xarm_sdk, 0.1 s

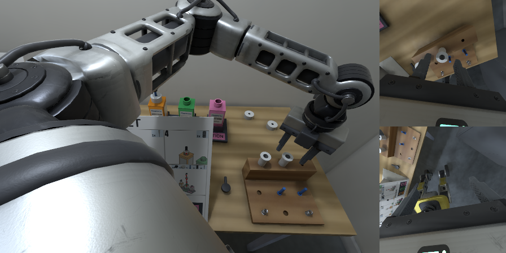R 276 -170 404, 0 0 -100, 0 -100 0, 110. L 454 89 146, 0 0 -100, 17 -99 0, 50. Base. Head 52 49. Camera 89 61 532, 41 52 -75, 78 -62 0
right.set_servo_cartesian([276.5, -169.7, 404.1, 179.9, -0.2, -0.1])
right.set_gripper_position(850)
left.set_servo_cartesian([454.0, 88.6, 145.7, -179.8, 0.0, 9.9])
left.set_gripper_position(388)
base.move(0.0, 0.0, 0.0)
head.move(51.5, 48.7)

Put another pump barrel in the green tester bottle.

right.set_servo_cartesian([276.4, -169.6, 403.9, 179.9, -0.2, -0.1])
left.set_servo_cartesian([454.0, 88.6, 143.7, -179.8, 0.0, 9.9])
base.move(-0.2, 0.0, 0.0)
head.move(51.4, 48.6)
